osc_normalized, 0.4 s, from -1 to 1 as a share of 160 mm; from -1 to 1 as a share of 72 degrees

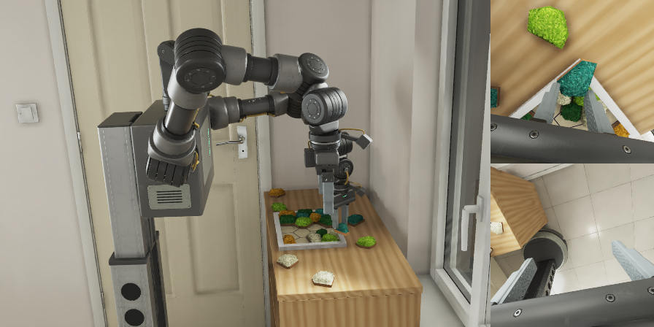R 449 -446 434, 0 0 -100, 0 -100 0, 110. L 557 221 80, 0 0 -100, -76 -65 0, 36. Base. Camera 344 -1633 895, -6 95 -30, 100 4 -5

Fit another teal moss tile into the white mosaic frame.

[0.000, 0.000, 0.000, 0.000, 0.000, 0.000, -1.00, -0.335, 0.418, -0.009, 0.001, -0.002, -0.555, 0.56, 0.000, 0.000, 0.000]
